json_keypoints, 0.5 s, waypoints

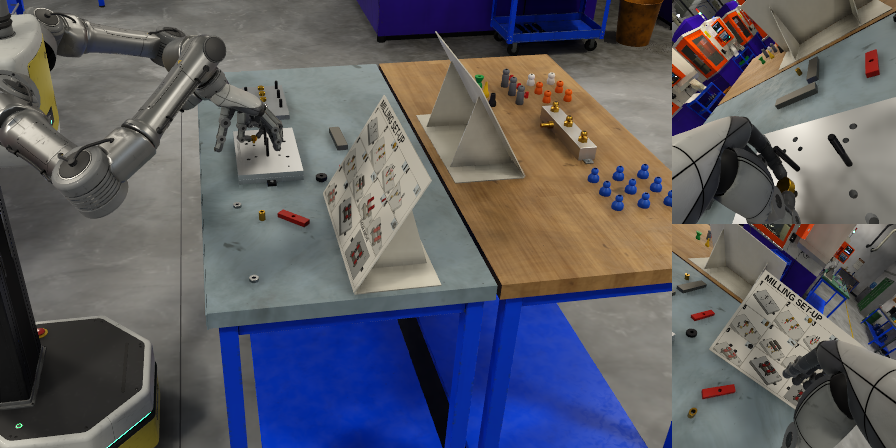R 580 -301 260, 0 0 -100, 100 0 0, 104, tips 9 -10 133, 25 112 135, 7 113 135, -11 113 131. L 618 139 49, 5 3 -100, -87 -50 -5, 6, tips 17 -36 122, 18 -67 124, 7 -48 70, -11 -45 62. Base. Camera 514 -1835 1035, 14 83 -54, 99 -17 0
{"right": {"points": [580.7, -301.5, 380.4, 518.6, -301.4, 260.5, 642.3, -301.3, 260.2], "thumb": [8.8, -9.9, 133.1], "index": [24.9, 112.2, 134.9], "middle": [6.5, 112.7, 135.4], "ring": [-11.4, 113.1, 131.4]}, "left": {"points": [612.0, 136.0, 168.8, 606.4, 133.0, 48.3, 628.8, 145.8, 49.7], "thumb": [17.3, -35.7, 121.7], "index": [18.5, -67.5, 123.7], "middle": [6.9, -47.9, 69.5], "ring": [-10.6, -45.3, 62.2]}, "base": [0.0, 0.0, 0.000]}

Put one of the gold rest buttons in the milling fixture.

{"right": {"points": [580.7, -301.5, 380.4, 518.6, -301.4, 260.5, 642.3, -301.4, 260.2]}, "left": {"points": [612.7, 136.4, 157.8, 609.6, 134.8, 37.4, 626.9, 144.7, 38.5], "thumb": [17.3, -40.2, 121.0], "index": [19.2, -63.1, 122.0], "middle": [6.9, -47.9, 69.4], "ring": [-10.6, -44.9, 62.4]}}
